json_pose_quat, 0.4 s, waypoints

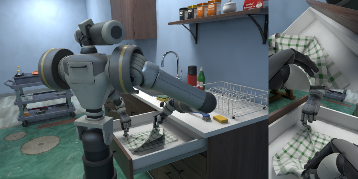R 383 -182 896, -52 16 -84, 60 77 -22, 0, tips 12 30 105, 20 39 104, 6 39 106, -8 36 47, -18 35 43. L 435 48 828, -1 1 -100, 64 77 0, 27, tips 13 -20 105, 20 -59 106, 5 -59 106, -8 -34 56, -17 -33 50. Camera -672 -493 1425, 90 37 -25, 36 -93 -6
{"right": {"position": [0.383, -0.182, 0.896], "rotation": [0.286, -0.338, -0.896, 0.017], "gripper": 0.000, "thumb": [0.012, 0.030, 0.105], "index": [0.020, 0.039, 0.104], "middle": [0.006, 0.039, 0.106], "ring": [-0.008, 0.036, 0.047], "little": [-0.018, 0.035, 0.043]}, "left": {"position": [0.435, 0.048, 0.828], "rotation": [0.006, -0.339, -0.941, -0.002], "gripper": 0.027, "thumb": [0.013, -0.020, 0.105], "index": [0.020, -0.059, 0.106], "middle": [0.005, -0.059, 0.106], "ring": [-0.008, -0.034, 0.056], "little": [-0.017, -0.033, 0.050]}}

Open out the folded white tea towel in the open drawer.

{"right": {"position": [0.383, -0.182, 0.895], "thumb": [0.015, 0.058, 0.093], "index": [0.015, 0.027, 0.099], "middle": [0.003, 0.026, 0.098]}, "left": {"position": [0.435, 0.048, 0.821], "rotation": [0.006, -0.340, -0.940, -0.002], "gripper": 0.026, "index": [0.020, -0.058, 0.105], "middle": [0.005, -0.059, 0.105], "ring": [-0.008, -0.035, 0.055]}}
